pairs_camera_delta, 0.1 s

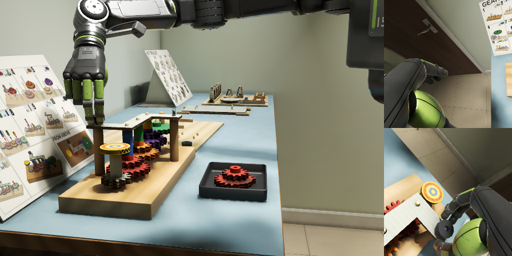R -188 -25 789, 0 98 20, 11 20 -97, 32, tips 15 23 124, 24 71 125, 6 70 125, -10 40 66, -22 39 59. L 32 -281 543, 0 98 20, 93 -7 35, 96, tips 15 12 123, 21 -106 124, 4 -106 125, -13 -107 122, -28 -104 102. Base. Camera 1108, 0 -98 -20

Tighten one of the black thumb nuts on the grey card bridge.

R: position x=-1 y=+1 z=-1 rotation rx=-0.1 ry=-22.1 rz=-4.2 grip=-1 thumb thumb_x=+0 thumb_y=+0 thumb_z=+0 index index_x=+0 index_y=+0 index_z=+0 middle middle_x=+0 middle_y=+0 middle_z=+0 ring ring_x=+0 ring_y=+0 ring_z=+0 little little_x=+0 little_y=+0 little_z=+0 | L: position x=+0 y=+1 z=-1 rotation rx=+0.1 ry=+0.0 rz=+0.0 | base forward=+0 left=+0 turn_left=+0.0
